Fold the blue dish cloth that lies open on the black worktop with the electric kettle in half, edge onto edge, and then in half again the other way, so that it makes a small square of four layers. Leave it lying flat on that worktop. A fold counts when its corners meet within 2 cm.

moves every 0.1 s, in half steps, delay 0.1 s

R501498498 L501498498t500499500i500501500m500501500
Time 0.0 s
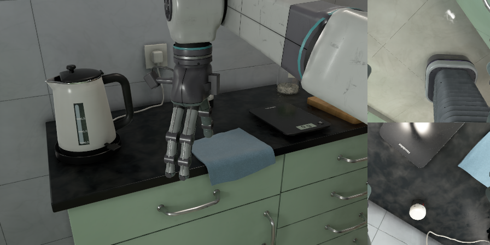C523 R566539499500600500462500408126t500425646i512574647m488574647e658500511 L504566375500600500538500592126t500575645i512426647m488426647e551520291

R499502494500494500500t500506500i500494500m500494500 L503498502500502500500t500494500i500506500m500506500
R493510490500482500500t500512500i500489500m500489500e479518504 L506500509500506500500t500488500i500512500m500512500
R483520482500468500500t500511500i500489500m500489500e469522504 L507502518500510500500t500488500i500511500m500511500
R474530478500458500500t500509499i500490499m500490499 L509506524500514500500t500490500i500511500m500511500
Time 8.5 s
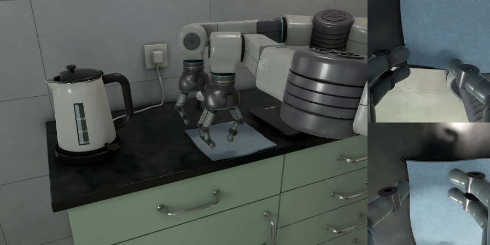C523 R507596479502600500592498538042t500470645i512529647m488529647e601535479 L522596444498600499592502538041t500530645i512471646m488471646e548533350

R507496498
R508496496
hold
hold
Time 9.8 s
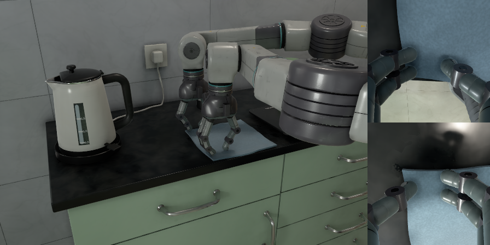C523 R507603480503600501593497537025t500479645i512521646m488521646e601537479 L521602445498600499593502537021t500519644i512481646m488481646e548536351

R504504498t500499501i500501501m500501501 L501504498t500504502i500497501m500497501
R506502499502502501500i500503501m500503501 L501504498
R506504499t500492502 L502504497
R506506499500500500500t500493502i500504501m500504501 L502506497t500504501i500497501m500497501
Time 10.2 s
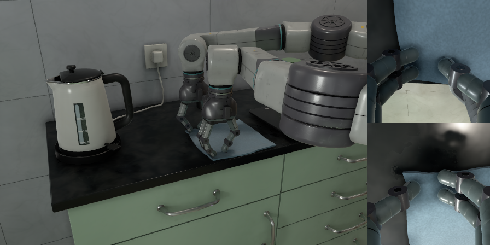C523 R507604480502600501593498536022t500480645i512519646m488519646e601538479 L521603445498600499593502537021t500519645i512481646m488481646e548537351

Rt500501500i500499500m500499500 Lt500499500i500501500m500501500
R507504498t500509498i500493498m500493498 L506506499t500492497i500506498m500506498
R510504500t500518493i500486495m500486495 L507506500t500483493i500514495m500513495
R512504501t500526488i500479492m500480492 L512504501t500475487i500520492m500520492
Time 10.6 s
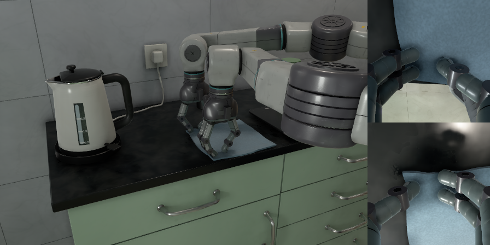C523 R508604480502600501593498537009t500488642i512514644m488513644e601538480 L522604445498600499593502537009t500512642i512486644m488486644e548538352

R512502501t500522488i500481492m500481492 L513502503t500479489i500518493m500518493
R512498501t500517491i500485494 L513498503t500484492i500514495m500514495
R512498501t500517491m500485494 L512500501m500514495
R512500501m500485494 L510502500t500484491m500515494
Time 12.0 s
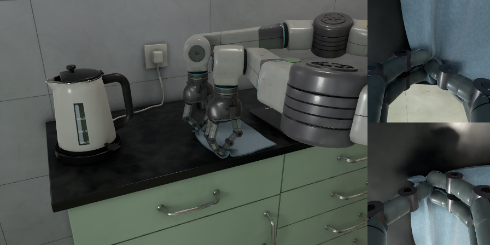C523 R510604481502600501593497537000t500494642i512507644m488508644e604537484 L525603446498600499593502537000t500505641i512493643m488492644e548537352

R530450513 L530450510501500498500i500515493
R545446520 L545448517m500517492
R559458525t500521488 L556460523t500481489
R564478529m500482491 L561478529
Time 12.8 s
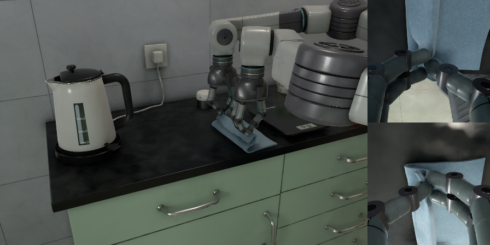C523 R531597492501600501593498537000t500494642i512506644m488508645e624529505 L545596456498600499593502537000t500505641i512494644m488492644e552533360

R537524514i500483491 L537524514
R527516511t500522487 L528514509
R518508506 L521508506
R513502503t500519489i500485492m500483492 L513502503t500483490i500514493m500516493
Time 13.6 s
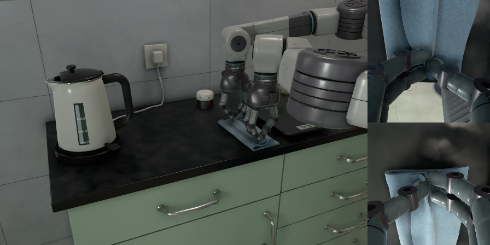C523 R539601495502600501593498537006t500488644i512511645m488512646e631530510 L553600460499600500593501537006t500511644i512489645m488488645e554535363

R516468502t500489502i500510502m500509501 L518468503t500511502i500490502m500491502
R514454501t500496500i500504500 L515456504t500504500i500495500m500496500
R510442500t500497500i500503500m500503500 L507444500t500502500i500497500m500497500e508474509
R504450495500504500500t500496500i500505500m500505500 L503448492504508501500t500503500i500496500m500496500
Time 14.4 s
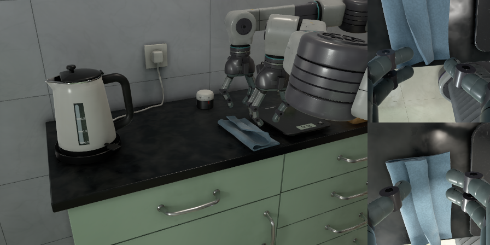C523 R542589494501600501597498523041t500470645i512528647m488528647e634525511 L556588457493599515599505516035t500527646i512475647m488475647e549529351

R507500470500550500500e492496494 L509502462529550525500
R509502469500556500500 L511504463528550529500
R509504469500556500500 L510506464529548532500
R507506468500556500500 L510508464526546535500
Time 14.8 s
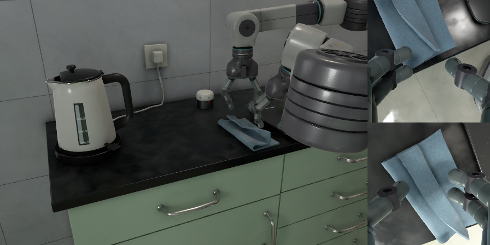C523 R543590488502600500599498489042t500470645i512529646m488529647e634524511 L557588451484591537596523486036t500527646i512474647m488474647e545531337

R507508468500556500500 L507512465525544537500
R507508468500558500500 L508516466524544541500e493530427
R506508469500558500500 L507520468524540544500e498534433
R506508469500558500500 L507520470522538547500
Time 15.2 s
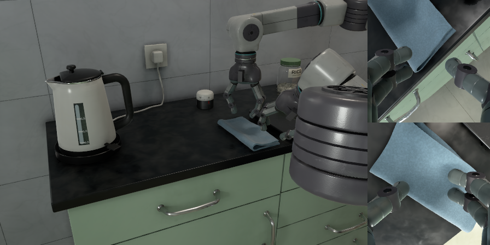C523 R544593481501600500584498446042t500470645i512529646m488529647e633524510 L558592444474575561574556463036t500527646i512474647m488474647e542538318

R506506469499558502500 L506522472521536549500
R509508469500556500500 L505526476520532550500
R507508470500556500500 L503530482520530553500
R506508472500552500500 L503528487520526550500e511560466
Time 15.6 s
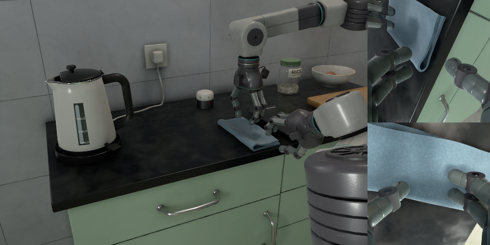C523 R545595475501600499554499416042t500470645i512529646m488529647e632523510 L559597439468554578538583459036t500527646i512474647m488474647e543550307

R506504479498540499500 L502522491515518539500
R505500486498524499500 L501512496508510526500
R503500492500510500500 L501504498503504512500
hold
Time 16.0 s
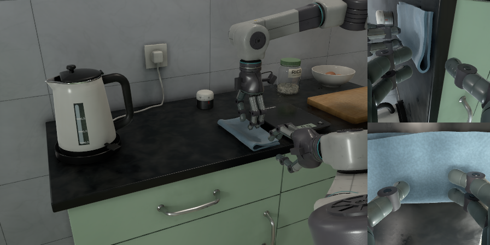C523 R546596472501600498537498407042t500470645i512529646m488529647e631523509 L559600438465541584516591462036t500527646i512474647m488474647e545556303

hold
R502496501
hold
hold
R500496500e494498495
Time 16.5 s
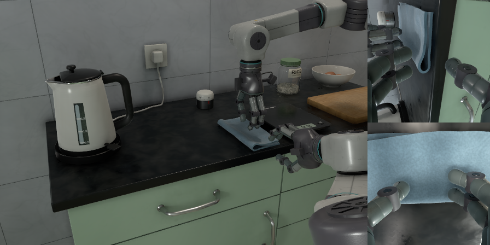C523 R546596472501600498537498407042t500470645i512529646m488529647e631523509 L559600439465541584516591462036t500527646i512474647m488474647e545556303

R499496502e494498495
Re495500496
hold
hold
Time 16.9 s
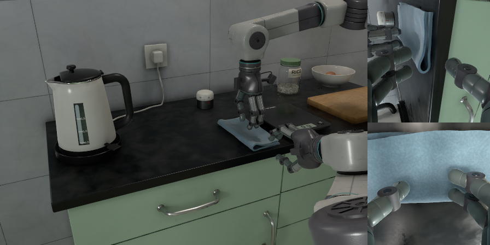C523 R545596473501600498537498407042t500470645i512529646m488529647e631522509 L559600439465541584516591462036t500527646i512474647m488474647e545556303

R505504496500502500500 L500504503
R505510496 L498510509
R507514498500502500500 L497512518
R508516496500502500500 L496512522
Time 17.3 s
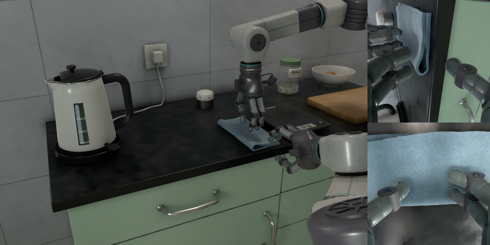C523 R546598472501600498536498407042t500470645i512529646m488529647e631523509 L559602441465541584516591462036t500527646i512474647m488474647e544558305

R508516496500504500500 L496510522502500501500
R508516496 L497508520
R507512498 L496506515
R505508496 L500504510
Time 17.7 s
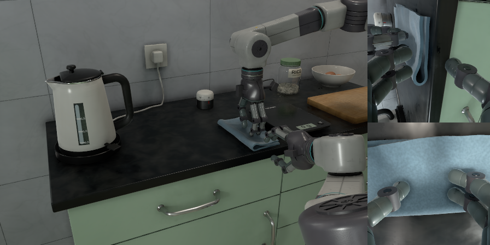C523 R547602472501600498534498406042t500470645i512529646m488529647e632525510 L558605445465540585516591463036t500527646i512474647m488474647e544560310

R506502489
R509498479500498500500
R516496467499494502500
R518498461499494502500
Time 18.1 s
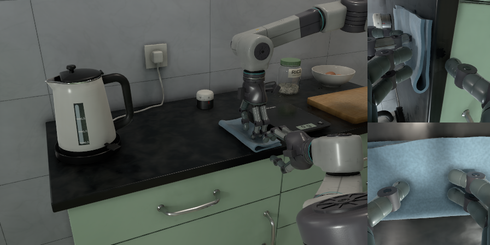C523 R549602468501600498536498407042t500470645i512529646m488529647e632524510 L558605446465540585516591463036t500527646i512474647m488474647e544561310

R517498465500496500500
R512496471 Lt500497500i500503500m500503500
R507488485 Lt500496499i500503499
R506480495t500497500i500504500m500504500 L501494498t500490497i500508498m500507498
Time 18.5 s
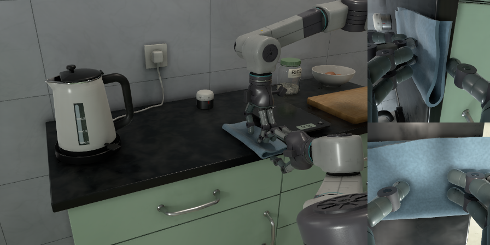C523 R551602463501600498537498407041t500470645i512528646m488528647e631524509 L558605446465540585516591463031t500525645i512477646m488477646e544561310

R519470512t500492500i500512500m500511500 Lt500496500i500503500m500503500
R534462528t500486500i500515500m500515500 L501494498t500496499i500503499m500504499
R549456545t500486500i500515500m500514500e553486526 L503494500t500488496i500509497m500510497
R560456556i500509500e570486531 Lt500498501i500503501m500502501
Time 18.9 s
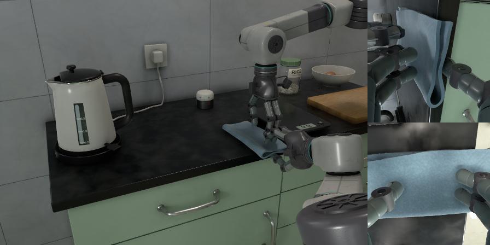C523 R557595468500600498537498407067t500458645i512541646m488541647e639521513 L558605446465540585516591463018t500517643i512482645m488482645e544560310

R567458561502500501500 L501494498t500500502m500501502
R569464561 Lt500502503i500500502m500500502
R570466563 L500494497t500498501i500503501m500504501
R568470562501500498500 L501494498t500496500i500505500m500505500
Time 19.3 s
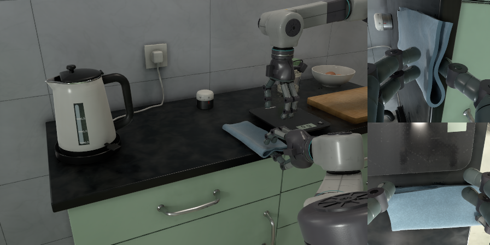C523 R571587481499600498538499407075t500453645i512545646m488545647e658522520 L558604446465540585516591463014t500516645i512484647m488485647e544560310

R570472563 L501494498t500495500i500505500m500505500
R568472559503500500500 L501494498t500495500i500505500m500506500
R556476548 Lt500496500i500505500m500505500e498492503
R539482532 Lt500495500i500505500m500506500
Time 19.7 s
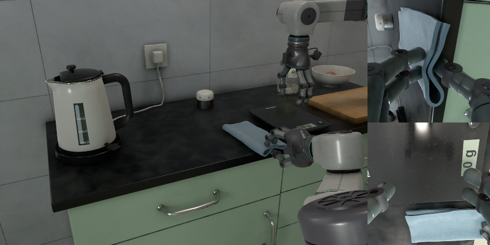C523 R585582494499600499537500407075t500453645i512545646m488546647e675527523 L558603446465540585516591463004t500511646i512490647m488490647e544559310

R519488517 Lt500495500i500506500m500506500
Lt500494499i500506499m500507499
R501496498501500498500 Lt500498499i500507499m500508499
Li500508499
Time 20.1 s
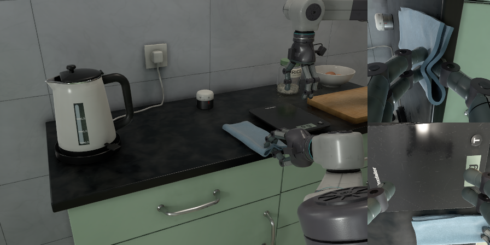C523 R587581496500600500538500407075t500453645i512545646m488546647e678528523 L558603446465540585516591463001t500511647i512492648m488493648e544559310

L502494497t500495498i500507498m500505498
L501484498497500500500t500482492i500512494m500513493
L500472500494500498500t500471484i500520488m500521488
L496458512485502493500t500466479i500525485m500526485
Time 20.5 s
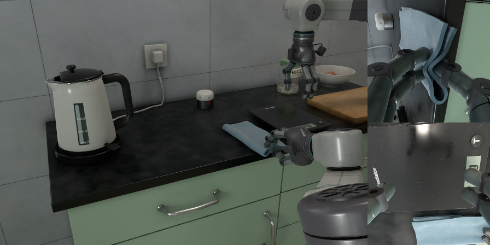C523 R587581496500600500538500407075t500453645i512545646m488546647e678528523 L558601446465542584516591461000t500511647i512494648m488495648e543556310

L491450526477500490500
L485446539469500489500e495378566
L482448547464500485500e506360578
L478448551459500484500e521358584
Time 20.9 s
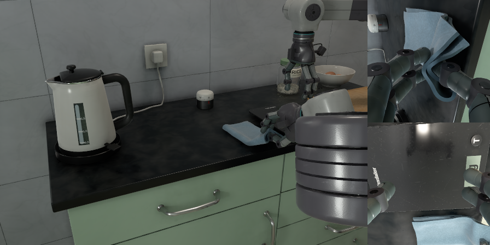C523 R587581496500600500538500407075t500453645i512545646m488546647e678528523 L554592453470561573523579443000t500510646i512494647m488496647e543533322

L478456551458498483500e529392587
L478468551458498483500e529438590
L480484550461500482500
L481500551462500484500
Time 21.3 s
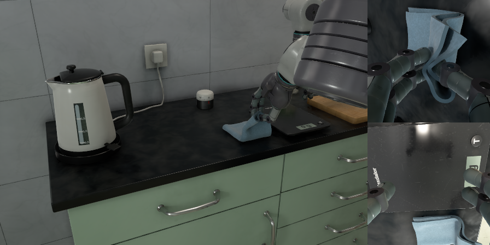C523 R587581496500600500538500407075t500453645i512545646m488546647e678527523 L550586465478583551531556423000t500510646i512495647m488496647e549517341

L481516551464498485500
L482528549467498484500
L484532543470500487500
L487532533476500489500
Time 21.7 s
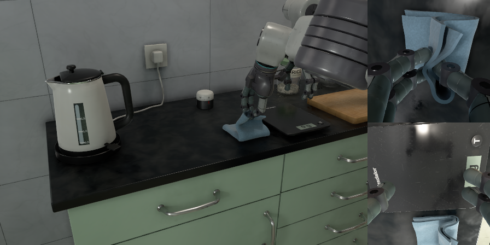C523 R587582496500600500537500407075t500453645i512545646m488546647e678527523 L546591475488595529536532412000t500510646i512495646m488497647e556522362

L492530524483500492500
L493524515490500497500
L497516508493500500500
L499506502
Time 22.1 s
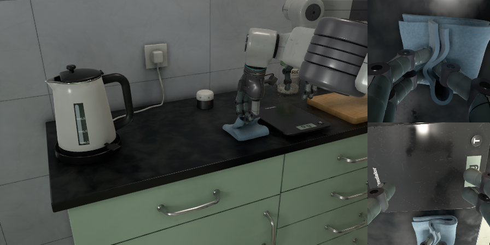C523 R587581496500600500538500407075t500453645i512545646m488546647e678527523 L544597479492598520537521410000t500510646i512495646m488497647e561528372

hold
hold
hold
hold
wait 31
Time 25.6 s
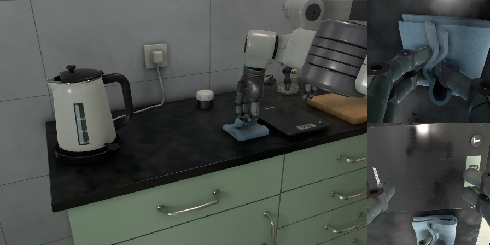C523 R587581496500600500538500407075t500453645i512545646m488546647e678527523 L544598480491598520537521410000t500510646i512495646m488497647e562528372

hold
hold
hold
hold
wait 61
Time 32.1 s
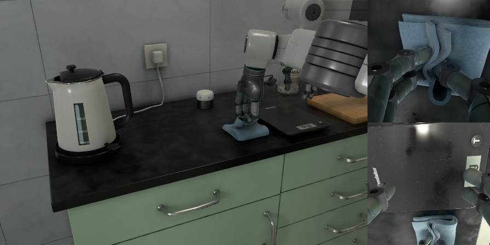C523 R587581496500600500537500407075t500453645i512545646m488546647e678527523 L544598480491598519537521410000t500510646i512495646m488497647e562528372

hold
hold
hold
hold
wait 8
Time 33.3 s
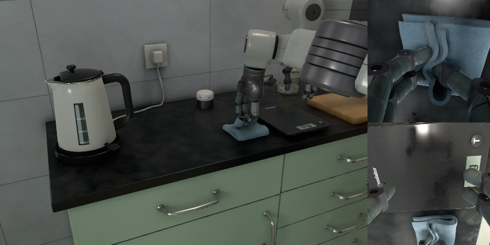C523 R587581496500600500537500407075t500453645i512545646m488546647e678527523 L544598480491598519537521410000t500510646i512495646m488497647e562528372

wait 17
L498494503
L494492511
L495496514
L496502512
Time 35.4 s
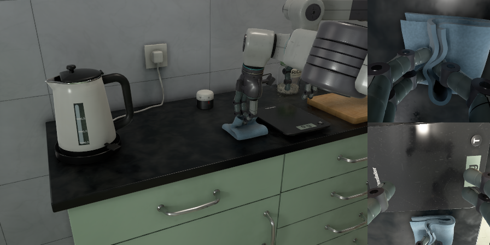C523 R587581496500600500538500407075t500453645i512545646m488546647e678527523 L543597481492598519537521410000t500510646i512495646m488497647e563529374

L498502506
hold
hold
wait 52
L501484496
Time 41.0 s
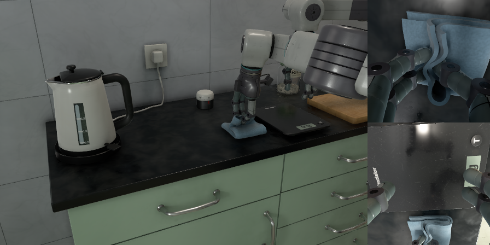C523 R587581496500600500538500407075t500453645i512545646m488546647e678527523 L543598483491598519537521410000t500510646i512495647m488497647e564530376

L502470494e505488504
Re496494499 L502466494e506486505
L502474497
L500486503
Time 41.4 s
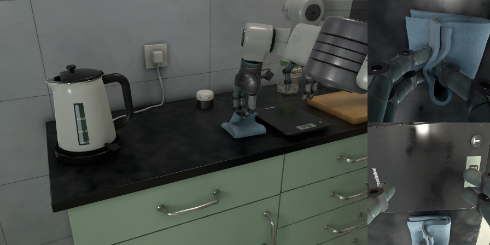C523 R587581496500600500538500407075t500453645i512545646m488546647e678527523 L543592483491598520537521410000t500510646i512495647m488497647e565527376

L498506506
L497516508
L497520508
L498516506
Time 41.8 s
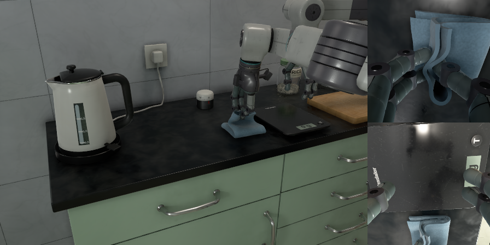C523 R587581496500600500537500407075t500453645i512545646m488546647e678527523 L542595485492598519537521410000t500510646i512495647m488497647e566530378

L500514503
L501506498
hold
hold
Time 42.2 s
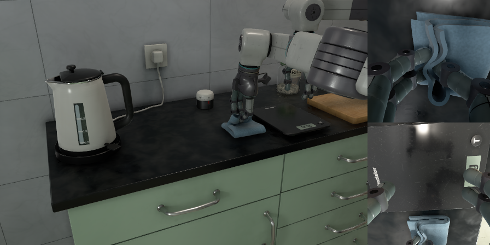C523 R587581496500600500538500407075t500453645i512545646m488546647e678527523 L542598486491598519537521410000t500510646i512495647m488497647e567531379

hold
hold
hold
L502496494
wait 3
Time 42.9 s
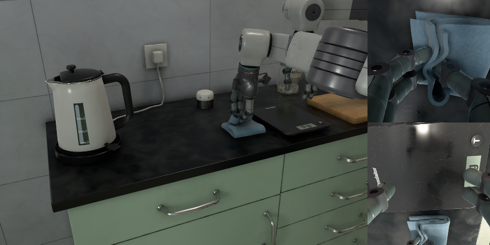C523 R587581496500600500538500407075t500453645i512545646m488546647e678527523 L542598486491598519537521410000t500510646i512495647m488497647e567531379

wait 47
L501496496503500500500
L501496496504500501500t500471483i500520489m500520489
L500494500506500502500t500486492i500507495m500506495
L498488506t500496498i500500499m500498499
L497476510503500502500t500505499i500492500m500490500
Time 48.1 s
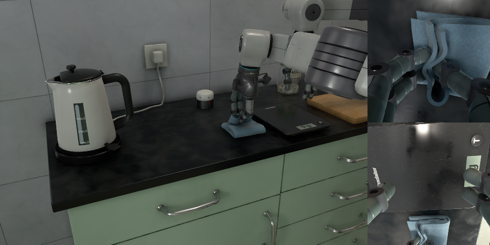C523 R587581496500600500538500407075t500453645i512545646m488546647e678527523 L541597486491597522537524410000t500510646i512493647m488495647e566531378

L496462512505500504500t500502499i500496500m500494500
L496448512506500502500t500507500i500491500m500490500e517486513
L496440505504500501500t500503500i500496500m500496500e516480512
L501450498503500502500t500507500i500493500m500493500
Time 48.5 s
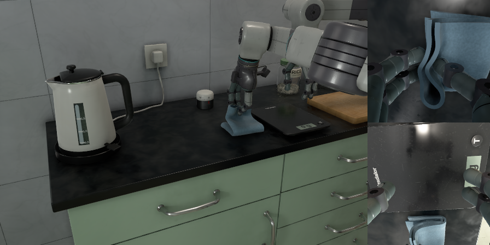C523 R587581496500600500537500407075t500453645i512545646m488546647e678527523 L540589489489596525537527411011t500515645i512486647m488486646e568527379

L504464491503500502500t500510500i500490500m500490500
L505472484503500502500t500515500i500485500m500485500
L505472481503500502500t500517500i500483500m500483500
L507476480503500502500i500487500m500487500
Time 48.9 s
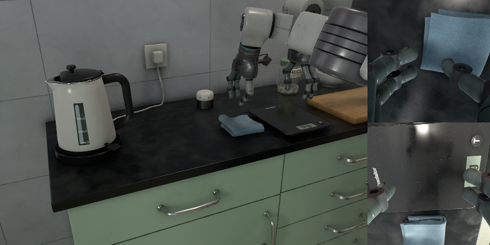C523 R587581496500600500538500407075t500453645i512545646m488546647e678527523 L541582488488596527536530412036t500527646i512474647m488474647e565523375

L510478480
L509482482502500501500
L507486485
L503492490502500501500
